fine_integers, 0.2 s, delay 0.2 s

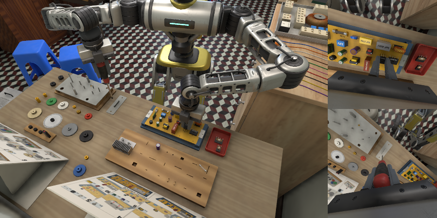R 328 -249 188, 0 0 -100, -61 79 0, 29. L 393 92 37, 0 0 -100, 21 98 0, 15. Base. Camera 838 124 673, -61 -17 -77, -24 97 -2
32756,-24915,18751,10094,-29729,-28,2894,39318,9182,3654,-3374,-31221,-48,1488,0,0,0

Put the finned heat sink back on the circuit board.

32747,-24887,18775,10097,-29728,-27,38,39311,9182,3196,-3375,-31219,-32,0,8,0,0
